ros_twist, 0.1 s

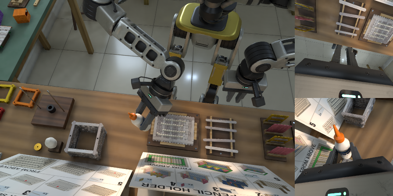R 551 -108 131, 59 -30 -75, -63 -76 -19, 37. L 382 156 152, 0 0 -100, 21 -98 0, 18. Base. Camera 809 28 807, -45 -19 -87, -34 94 -3

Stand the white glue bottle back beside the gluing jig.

right_twist: {linear: {x: 0.022, y: -0.020, z: -0.103}, angular: {x: -0.61, y: -0.31, z: 0.09}}
right_gripper: {position: 0.032}
left_twist: {linear: {x: 0.000, y: 0.000, z: 0.000}, angular: {x: 0.00, y: 0.00, z: 0.00}}
left_gripper: {position: 0.018}
cmd_vel: {linear: {x: 0.000, y: 0.000}, angular: {z: 0.00}}
